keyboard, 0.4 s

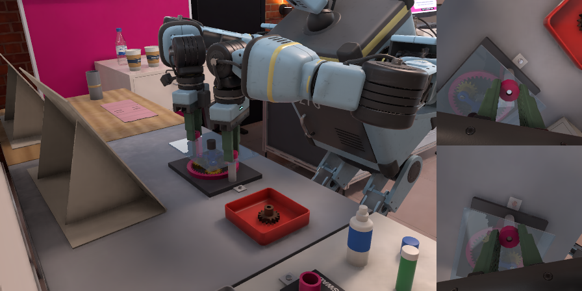R -75 334 895, 0 100 0, 41 0 91, 26. L 16 332 758, 0 100 0, -41 0 -91, 25. Base. Camera 413, -2 38 92, 100 4 0

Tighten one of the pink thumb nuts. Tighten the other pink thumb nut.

R> q3 z15 L> q2 z15
